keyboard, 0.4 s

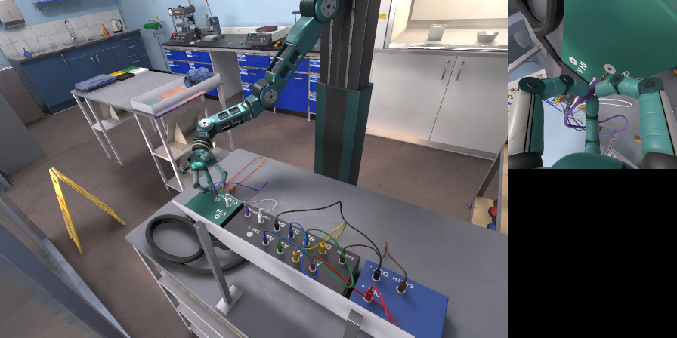R -208 587 662, 30 75 -60, 65 30 70, 11, tips 0 -14 136, 11 6 136, -13 7 136. Base. Camera 1503, -7 60 79, 99 12 0

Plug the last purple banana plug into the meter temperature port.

> f2 x11 middle 0 -1 0
